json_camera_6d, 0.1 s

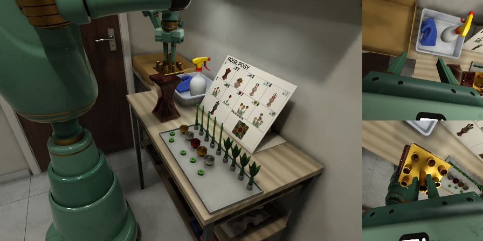R -50 -268 990, -2 85 52, 95 18 -26, 19. L -121 -498 1217, 33 70 63, 42 49 -77, 70. Base. Camera 1393, 1 -84 -53
{"right": {"position": [-0.050, -0.268, 0.990], "rotation": [0.316, -0.490, 0.813, 0.948, 0.181, -0.260], "gripper": 0.019}, "left": {"position": [-0.121, -0.498, 1.217], "rotation": [0.846, -0.517, 0.129, 0.417, 0.491, -0.765], "gripper": 0.070}, "base": [0.000, 0.000, 0.000]}

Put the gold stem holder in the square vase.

{"right": {"position": [-0.069, -0.261, 1.004], "rotation": [0.308, -0.491, 0.815, 0.951, 0.177, -0.253], "gripper": 0.000}, "left": {"position": [-0.121, -0.498, 1.217], "rotation": [0.846, -0.518, 0.128, 0.416, 0.491, -0.765], "gripper": 0.070}, "base": [0.000, 0.000, 0.000]}
